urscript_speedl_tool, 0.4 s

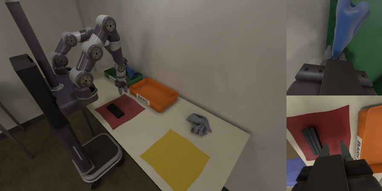R -174 644 856, -1 100 1, 72 0 69, 38. L -188 664 1308, 38 85 36, -62 52 -59, 21. Base. Camera 760, -2 62 78, 100 3 0

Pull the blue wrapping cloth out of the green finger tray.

speedl(in_tool([0.000, 0.000, 0.000, 0.00, 0.00, 0.00]), a=5) # right
rq_move(152) # right
speedl(in_tool([0.003, 0.015, 0.034, -0.03, 0.01, 0.00]), a=5) # left
rq_move(214) # left
set_base([0.000, 0.000, 0.000])
